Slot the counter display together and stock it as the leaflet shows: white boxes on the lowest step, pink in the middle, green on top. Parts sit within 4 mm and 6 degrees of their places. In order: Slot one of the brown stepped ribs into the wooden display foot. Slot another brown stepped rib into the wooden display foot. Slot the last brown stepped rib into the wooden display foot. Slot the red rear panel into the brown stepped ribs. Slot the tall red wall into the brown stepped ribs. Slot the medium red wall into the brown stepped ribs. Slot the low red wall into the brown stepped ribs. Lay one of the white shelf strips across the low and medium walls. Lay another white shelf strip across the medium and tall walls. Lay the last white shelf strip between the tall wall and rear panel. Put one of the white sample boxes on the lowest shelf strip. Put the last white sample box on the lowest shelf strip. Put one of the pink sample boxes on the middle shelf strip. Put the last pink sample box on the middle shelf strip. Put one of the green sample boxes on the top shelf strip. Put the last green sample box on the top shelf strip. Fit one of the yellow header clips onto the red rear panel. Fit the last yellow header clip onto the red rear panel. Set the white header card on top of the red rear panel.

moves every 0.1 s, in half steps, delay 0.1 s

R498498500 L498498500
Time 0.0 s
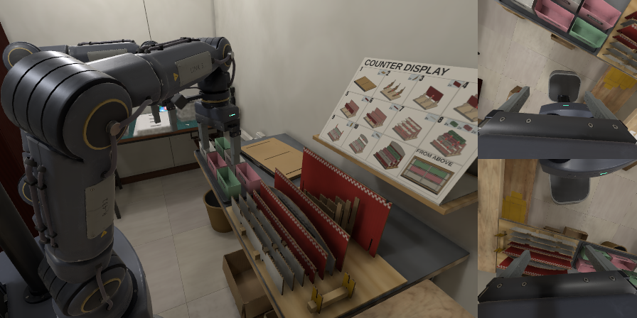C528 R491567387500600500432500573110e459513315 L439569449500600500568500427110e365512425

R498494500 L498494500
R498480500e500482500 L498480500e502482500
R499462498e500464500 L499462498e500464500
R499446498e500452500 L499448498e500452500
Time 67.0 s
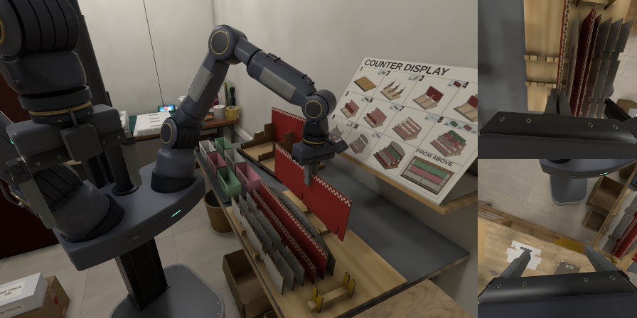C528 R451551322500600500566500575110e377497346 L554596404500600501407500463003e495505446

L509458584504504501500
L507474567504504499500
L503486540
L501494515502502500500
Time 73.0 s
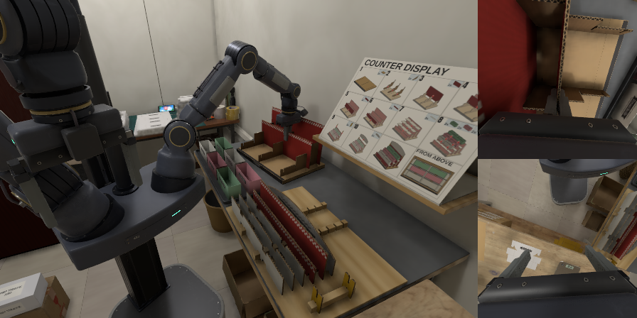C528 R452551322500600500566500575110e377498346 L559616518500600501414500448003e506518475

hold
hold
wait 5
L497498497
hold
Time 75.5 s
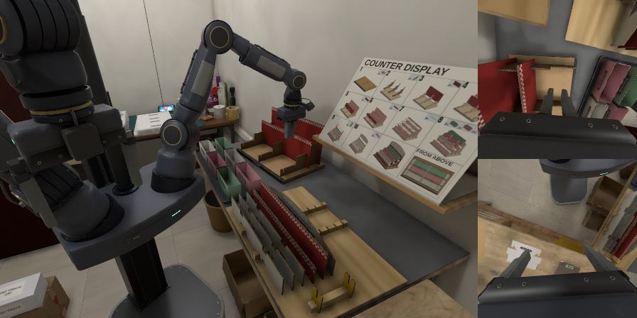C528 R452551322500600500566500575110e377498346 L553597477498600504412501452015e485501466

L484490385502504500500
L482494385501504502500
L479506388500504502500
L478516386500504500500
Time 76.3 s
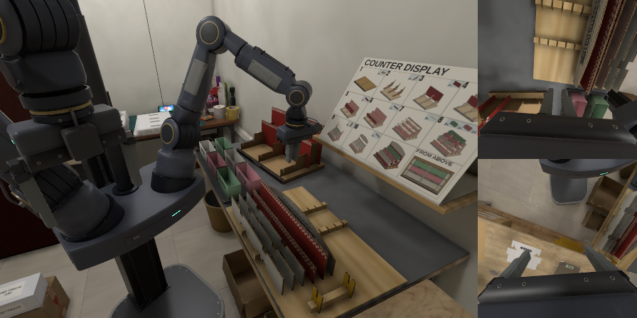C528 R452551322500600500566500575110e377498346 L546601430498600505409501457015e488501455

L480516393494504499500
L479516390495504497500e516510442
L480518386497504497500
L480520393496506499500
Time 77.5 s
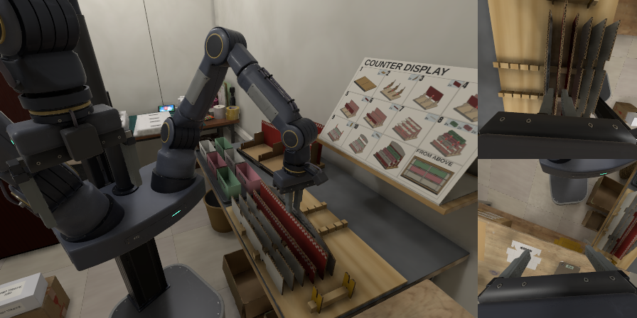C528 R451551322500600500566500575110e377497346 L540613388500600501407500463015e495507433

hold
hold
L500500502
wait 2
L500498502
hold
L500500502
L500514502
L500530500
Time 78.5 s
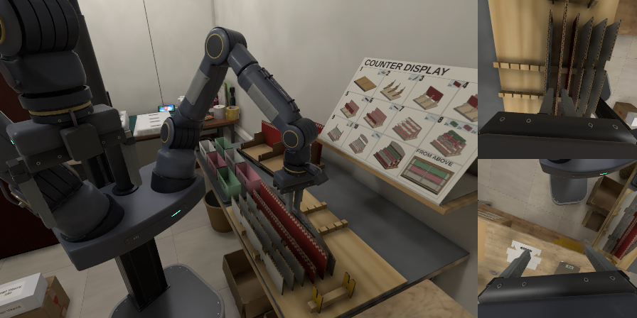C528 R451551322500600500566500575110e377497346 L540614388500600501407500463015e496508432

L498544500
L498550500
L496544499
L496532499
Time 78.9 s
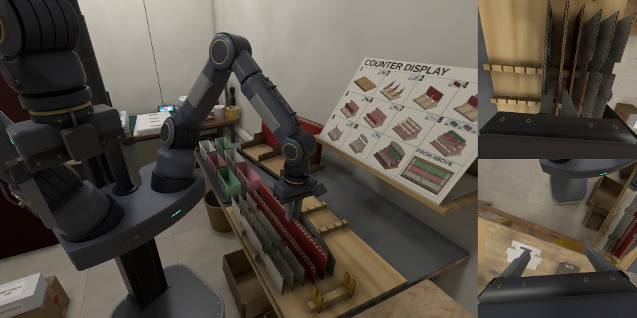C528 R452551322500600500566500575110e377497346 L540623387500600501407500463015e499512428

L498516500
hold
hold
L498498501498500500485
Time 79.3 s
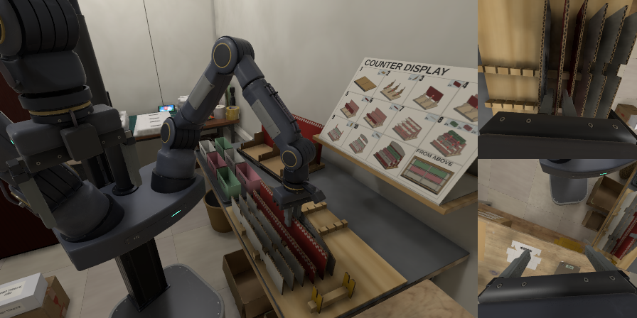C528 R451551322500600500566500575110e377497346 L540626387500600501407500463015e500512427

hold
hold
hold
L500498502
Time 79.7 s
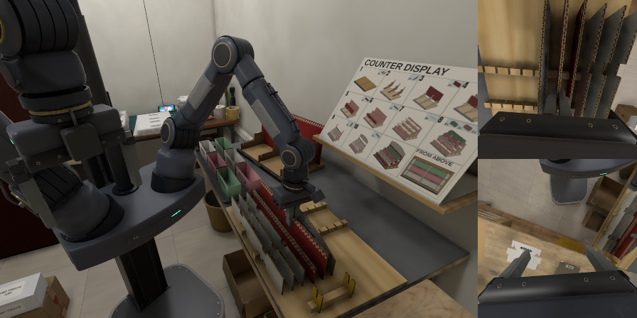C528 R452551322500600500566500575110e377497346 L540626387500600500407500463003e500512428

hold
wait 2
L498478500
L498456500
L500430502
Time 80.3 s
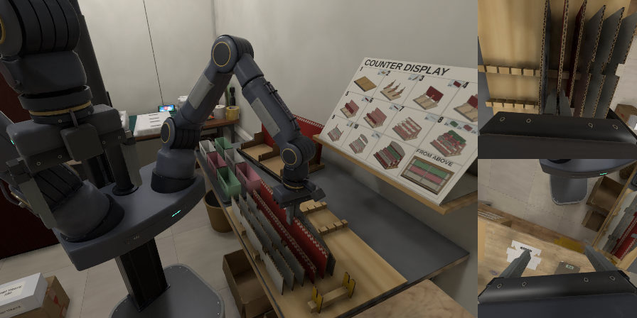C528 R452551322500600500566500575110e377497346 L540621387500600500407500463003e499511429

L500418508
L500406518
L503402532500498500500
L507408549
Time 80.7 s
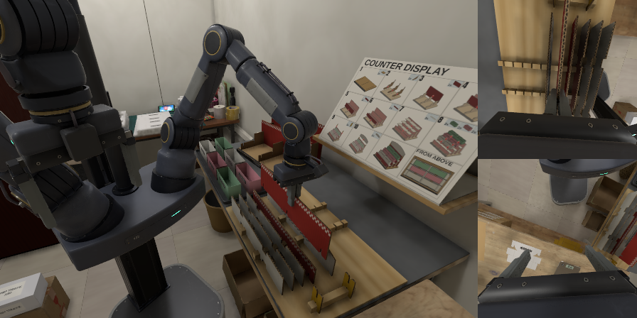C528 R451551322500600500566500575110e377497346 L540603390501600499407500462003e492504438

L511418566498498500500
L515432582
L517446592498498500500
L518462597
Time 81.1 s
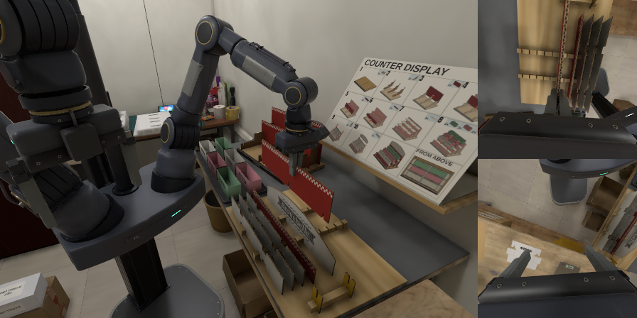C528 R451551322500600500566500575110e377497346 L543589406501600498408500461003e486500452

L520472599500496500500
L521484600
L521490600
L520494587
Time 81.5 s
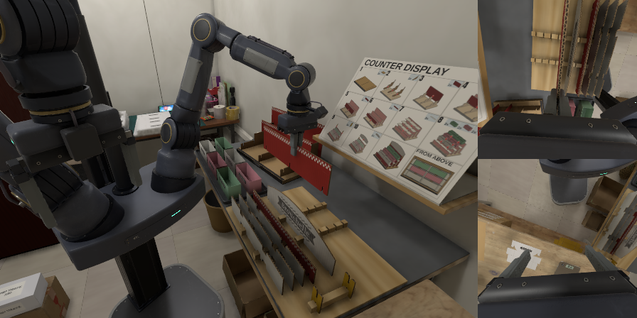C528 R452551322500600500566500575110e377498346 L548585426501600498408500460003e482499461

L514496563502498499500
L508498535
hold
L498498500500500500500
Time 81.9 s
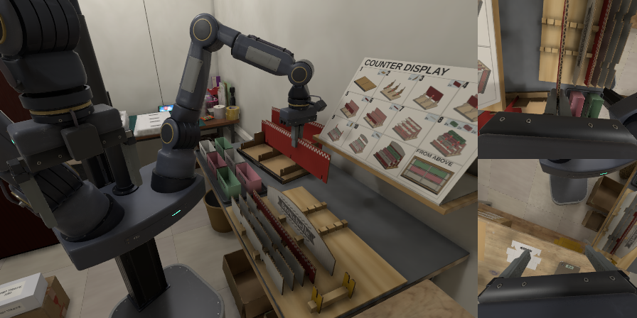C528 R452551322500600500566500575110e377498346 L550585435501600499409501459003e481499463

L498498500
hold
L499500506
L504500526
L512500552502498500500
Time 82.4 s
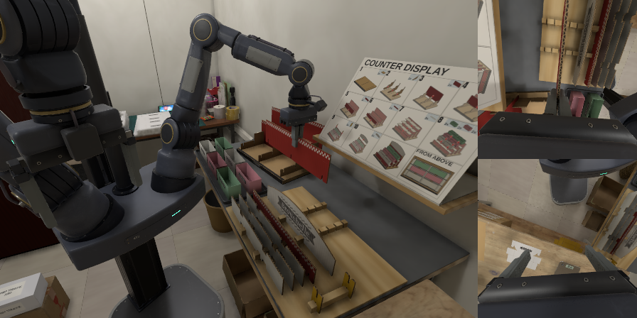C528 R452551322500600500566500575110e377498346 L550585436501600499409501459003e481499463

L520502581503498503500
L523508600505498503500
L521510610506498501500
L512512614508496502500
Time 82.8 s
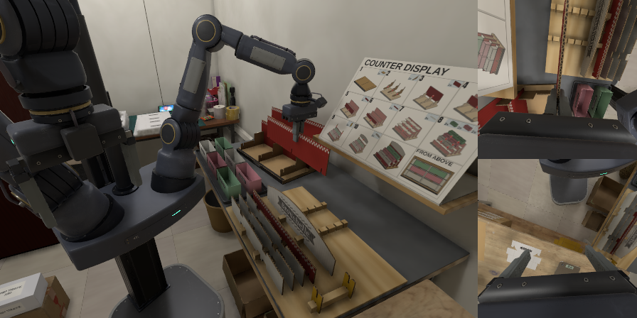C528 R452551322500600500566500575110e377498346 L555586453499600501409500458003e483500464

L502512612506496501500
L493514614504496501500
L482514609502494499500
L473514605500494498500
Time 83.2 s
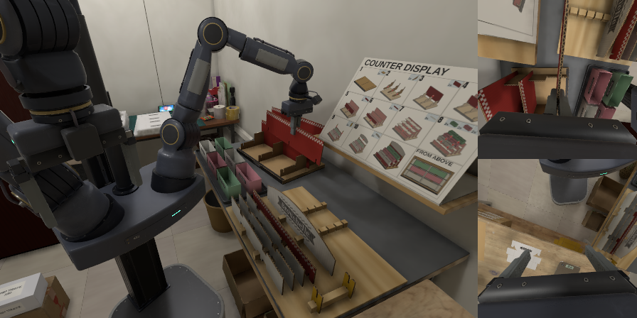C528 R452551322500600500566500575110e377498346 L555589476498600504410500455003e484500466

L464518607498494500500
L461524602496492499500
L459536593497492497500
L460546583497494497500
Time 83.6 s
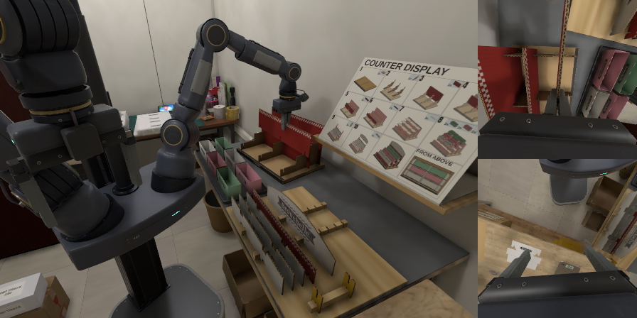C528 R452551322500600500566500575110e377498346 L549594497499600502413500451003e484501470

L469556562499496498500
L480562542499496498500
L489560522
L494546509
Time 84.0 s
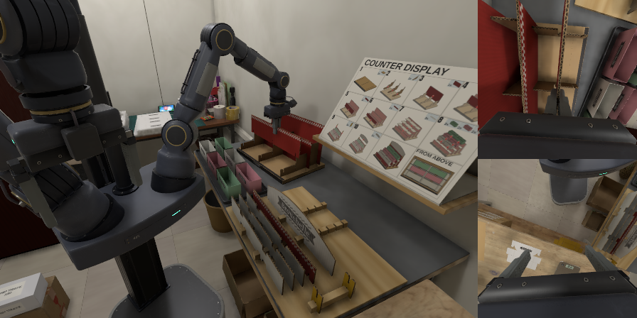C528 R452551322500600500566500575110e377498346 L543606508500600500414500448003e490505471

L496526501
hold
hold
hold
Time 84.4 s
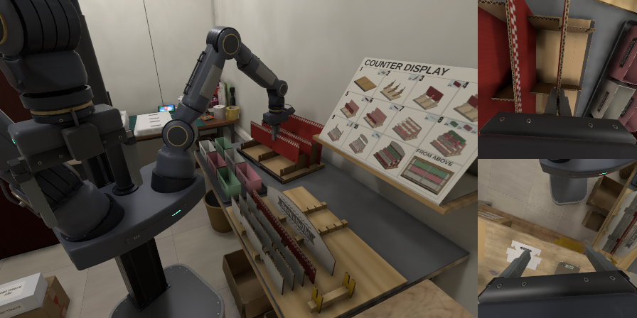C528 R452551322500600500566500575110e377498346 L543611509501600500414501448003e492506471

hold
hold
L496498499
hold
hold
L498498500
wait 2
L496494499
L494494499
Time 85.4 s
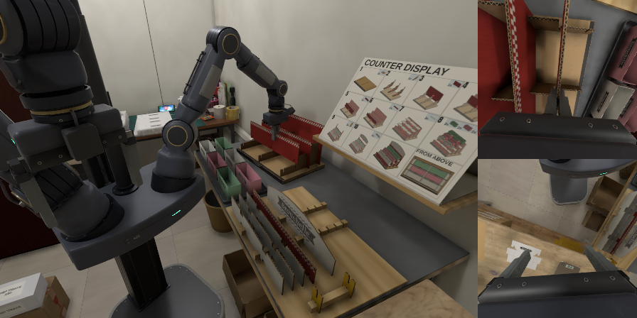C528 R452551322500600500566500575110e377498346 L543611508501600500414501448003e491505471

L500502500
L505514503e522512495
L507518504
L505514503
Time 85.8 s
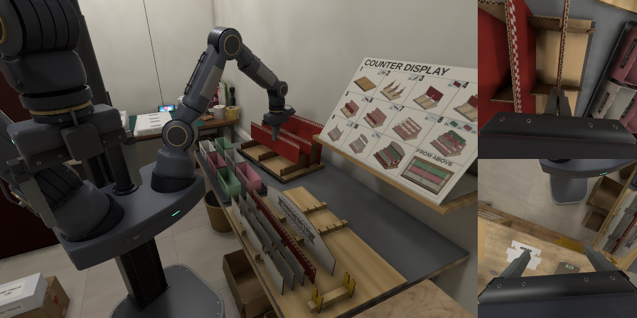C528 R452551322500600500566500575110e377498346 L544613509500600500414500448003e494507471

L501514504
L501516504
L500520502
L498520500
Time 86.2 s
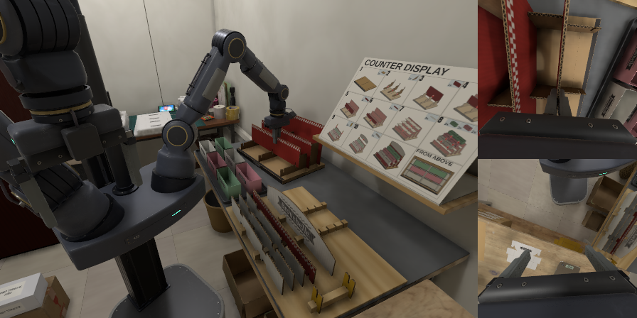C528 R452551322500600500566500575110e377498346 L545617509500600500414500448003e497509471

L496520499
L494520499
L494520499
L494518499
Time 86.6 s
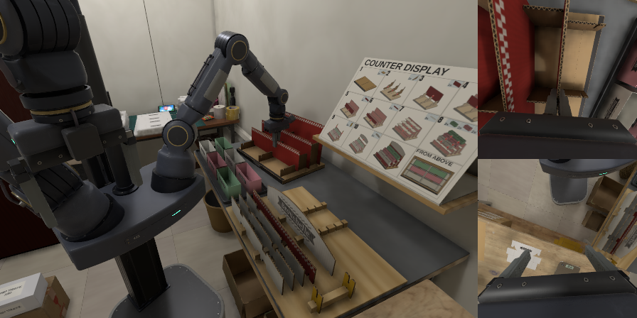C528 R452551322500600500566500575110e377498346 L544621509501600501414501448003e499510471

L496510499
hold
hold
L498498500500500500514
L498498500500500500512
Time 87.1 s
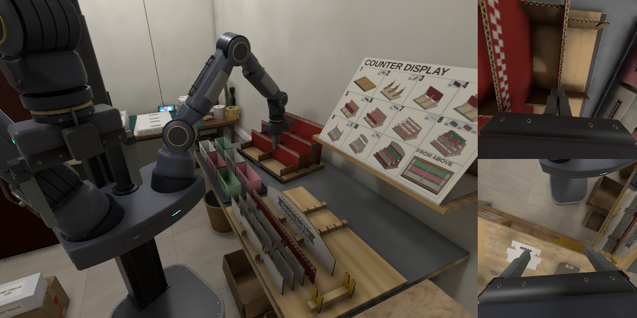C528 R452551322500600500566500575110e377498346 L544623509501600500414501448003e500511472

hold
hold
hold
hold
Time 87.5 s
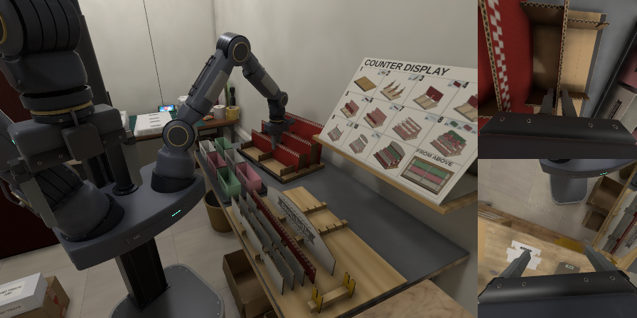C528 R452551322500600500566500575110e377498346 L544623509501600500414501448015e500511472

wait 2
L496476499
L496454499
L497442495
L497450487
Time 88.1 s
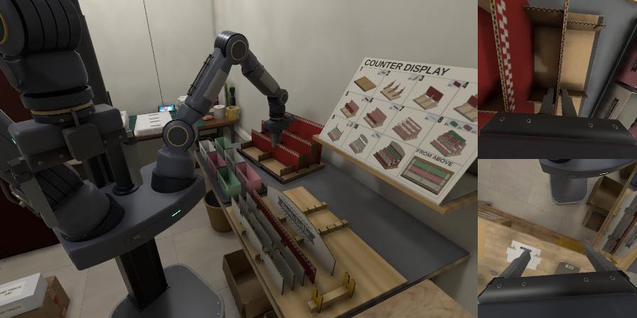C528 R452551322500600500566500575110e377498346 L544617509501600500414501448015e495508471

L500464459
L499474428501500502500
L496480404
L495480390501500502500
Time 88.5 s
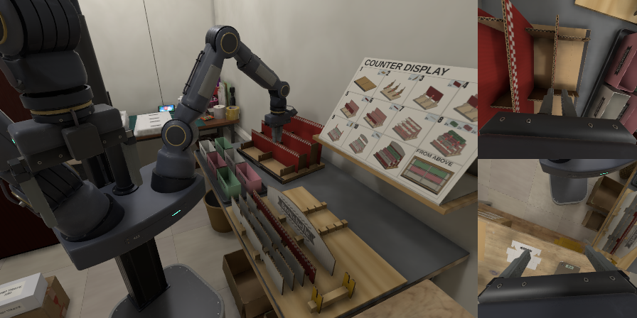C528 R452551322500600500566500575110e377498346 L544610498500600501414500448015e488503468

L497482384502502500500
L498484380502502500500
L497484382501502502500
L497482384501502502500
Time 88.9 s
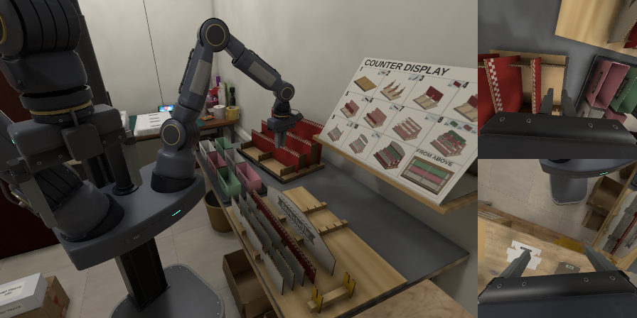C528 R452551322500600500566500575110e377498346 L544607475499600503414501449015e483500466

L493482383
L487482384500504500500
L480484386500508500500
L474488387498510500500
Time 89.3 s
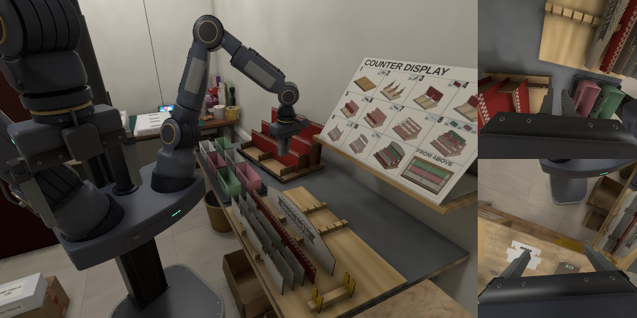C528 R452551322500600500566500575110e377498346 L543603451499600504413501451015e482499463

L472502386496512499500
L472516386494512499500
L477526390496510499500
L481528391496508499500
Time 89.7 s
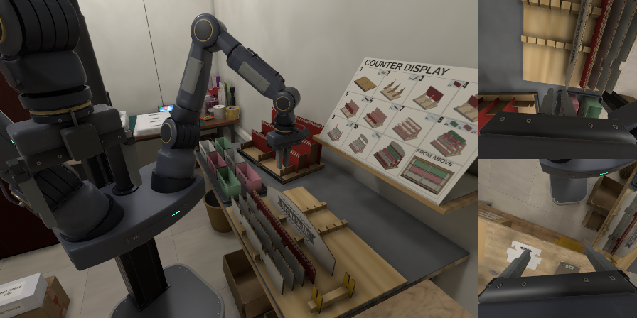C528 R452551322500600500566500575110e377498346 L538605427500600502409500458015e484499456

L485530392e527512428
L486532388498504500500
L487532390
L486534394498502500500
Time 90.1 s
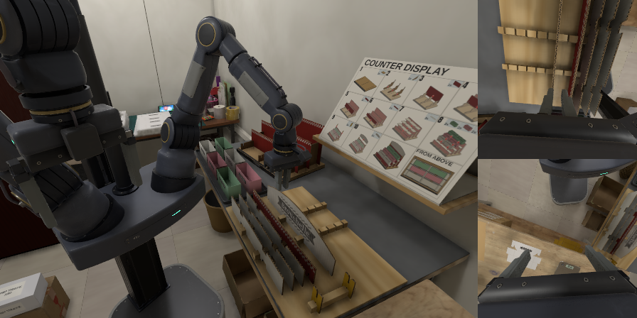C528 R452551322500600500566500575110e377497346 L535611404500600501408500462015e490503440

L487532407
L490532422
L493532451
L494530480
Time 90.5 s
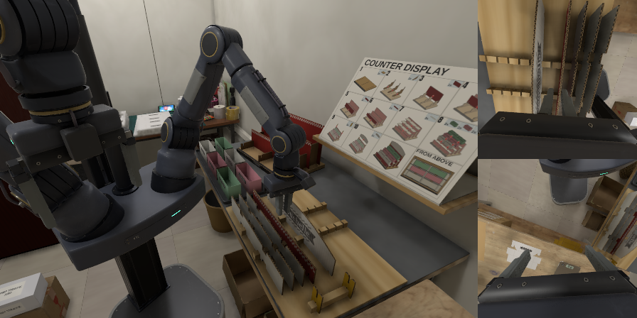C528 R451551322500600500566500575110e377497346 L533618386500600501407500462015e494508428

L498518500
hold
L500500502
hold
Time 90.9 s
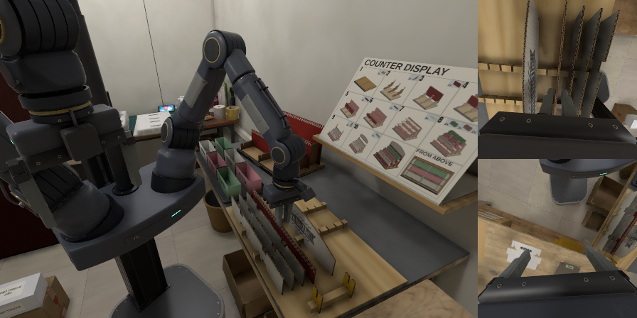C528 R451551322500600500566500575110e377497346 L533622385500600501407500462015e495509426

L498502501
L498514501
L498530501
L500544500500502500500
L500550500
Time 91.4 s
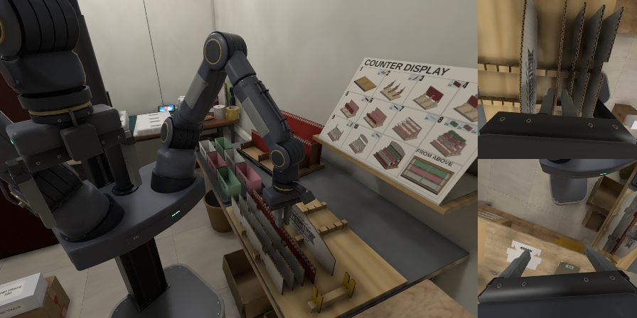C528 R451551322500600500566500575110e377497346 L533626385500600501407500462015e497511424

L500542502
L500530502
hold
hold
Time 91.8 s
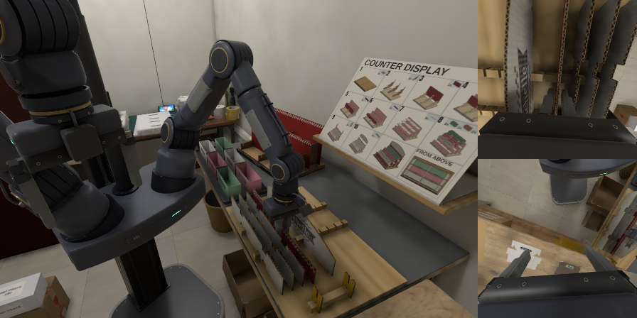C528 R452551322500600500566500575110e377497346 L533634385500600501407500463015e500515421

L500498500
L498500501498500500485
L498500501
hold
